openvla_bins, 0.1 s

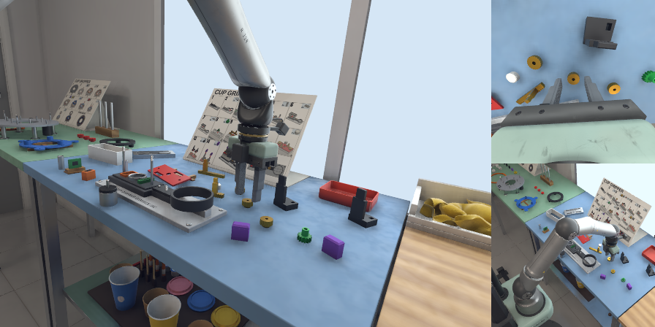R 5 66 597, -8 97 25, 69 23 -69, 44. Base. Camera 246, 8 -97 -25

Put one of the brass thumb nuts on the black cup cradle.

128 132 129 128 128 128 102 128 128 128
